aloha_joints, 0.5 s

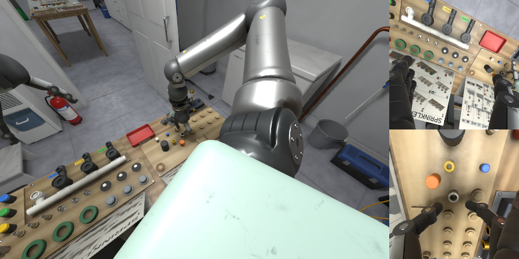R joints -39 114 18 124 -60 2 148, 386 -401 62, 0 0 -100, 98 -20 0, 37, tips 0 -28 144, 23 100 132, 0 26 146, -23 102 129. L joints 133 -14 -121 57 -83 57 -118, 556 -68 363, 0 0 -100, 0 -100 0, 126, tips 0 76 145, 23 -74 147, 0 -74 147, -23 -74 147. Torso joints 731. Camera 95 -67 623, 33 -52 -79, -84 -54 0
[2.324, -0.238, -2.112, 0.993, -1.447, 0.991, -2.062, 1.00, 0.000, 0.076, 0.145, 0.023, -0.074, 0.147, 0.000, -0.074, 0.147, -0.023, -0.074, 0.147, -0.689, 1.988, 0.308, 2.171, -1.045, 0.037, 2.591, 0.29, 0.000, -0.028, 0.144, 0.023, 0.100, 0.132, 0.000, 0.026, 0.146, -0.023, 0.102, 0.129, 0.731]

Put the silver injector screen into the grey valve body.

[2.324, -0.238, -2.113, 0.992, -1.447, 0.992, -2.062, 1.00, 0.000, 0.076, 0.145, 0.023, -0.074, 0.147, 0.000, -0.074, 0.147, -0.023, -0.074, 0.147, -0.723, 1.989, 0.306, 2.164, -1.016, 0.013, 2.585, 0.29, 0.000, -0.028, 0.144, 0.023, 0.103, 0.128, 0.000, 0.027, 0.146, -0.023, 0.102, 0.129, 0.731]
